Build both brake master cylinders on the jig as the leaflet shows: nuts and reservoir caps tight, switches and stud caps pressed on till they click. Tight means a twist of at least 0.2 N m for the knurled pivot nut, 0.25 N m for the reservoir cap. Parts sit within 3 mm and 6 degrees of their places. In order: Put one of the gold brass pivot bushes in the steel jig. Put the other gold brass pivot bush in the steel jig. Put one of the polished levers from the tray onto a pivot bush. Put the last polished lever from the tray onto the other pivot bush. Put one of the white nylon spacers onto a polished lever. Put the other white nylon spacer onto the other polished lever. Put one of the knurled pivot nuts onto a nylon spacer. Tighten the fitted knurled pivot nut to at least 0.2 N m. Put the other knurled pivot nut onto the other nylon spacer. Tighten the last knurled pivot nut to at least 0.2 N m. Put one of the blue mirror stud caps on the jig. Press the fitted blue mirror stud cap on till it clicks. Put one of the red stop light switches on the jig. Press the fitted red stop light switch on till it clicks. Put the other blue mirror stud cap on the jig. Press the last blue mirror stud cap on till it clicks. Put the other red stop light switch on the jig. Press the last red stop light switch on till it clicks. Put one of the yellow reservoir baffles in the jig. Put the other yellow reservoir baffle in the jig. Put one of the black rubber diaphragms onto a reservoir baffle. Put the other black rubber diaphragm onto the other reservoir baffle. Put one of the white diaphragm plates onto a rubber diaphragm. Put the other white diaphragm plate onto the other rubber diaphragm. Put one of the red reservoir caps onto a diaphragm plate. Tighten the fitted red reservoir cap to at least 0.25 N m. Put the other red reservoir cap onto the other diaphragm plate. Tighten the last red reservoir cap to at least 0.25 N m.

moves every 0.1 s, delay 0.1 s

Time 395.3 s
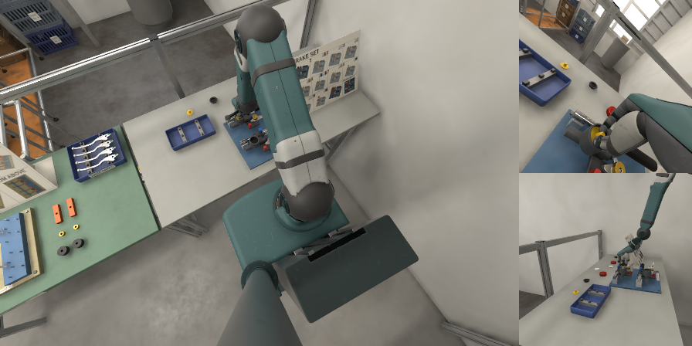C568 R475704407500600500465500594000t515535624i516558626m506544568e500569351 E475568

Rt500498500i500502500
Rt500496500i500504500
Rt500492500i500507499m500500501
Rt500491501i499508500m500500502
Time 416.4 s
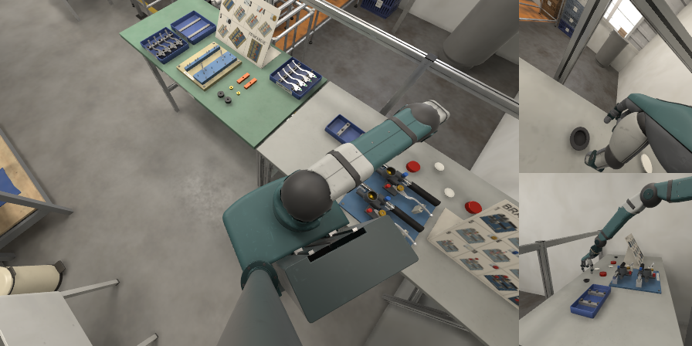C568 R679716384499600500584501554039t516510625i515584625m506543574e598610327 E475568

hold
R500503500
hold
hold
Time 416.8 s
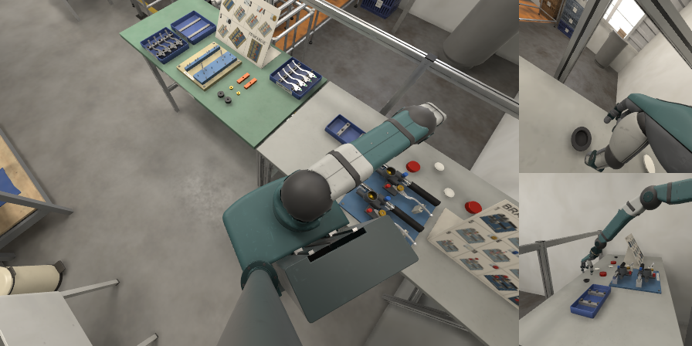C568 R679718384500600500584500554039t516510625i515584625m506543574e598612328 E475568

hold
hold
R496509505500499500500
R492518510500498500500
R494522509
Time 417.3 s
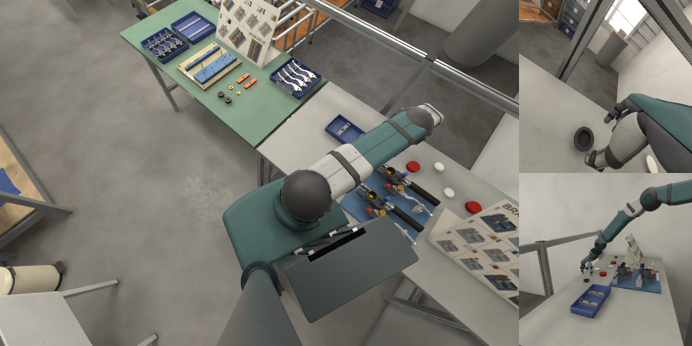C568 R677722387500600500583500555039t516510625i515584625m506543574e597615328 E475568

R498519504
R499515501
R499511500
R500507500
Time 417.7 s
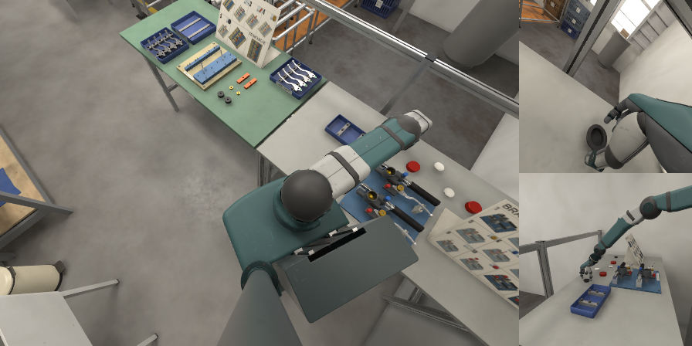C568 R677728387500600500583500556039t516510625i515584625m506543574e596623329 E475568

R500505500
hold
R499501500
hold
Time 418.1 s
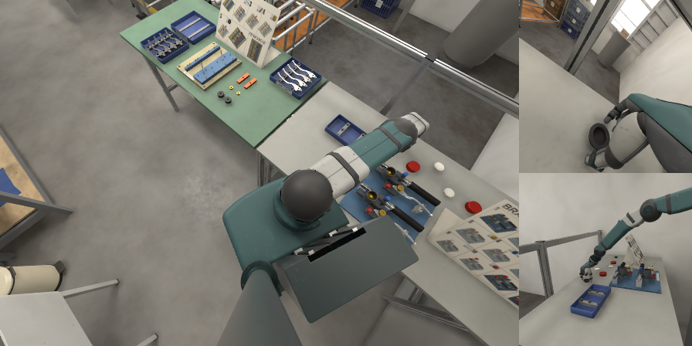C568 R677729387500600500583500556039t516510625i515584625m506543574e596625328 E475568

hold
Rt500505500i500495500
hold
Ri500495500
Rt500504500i500495500
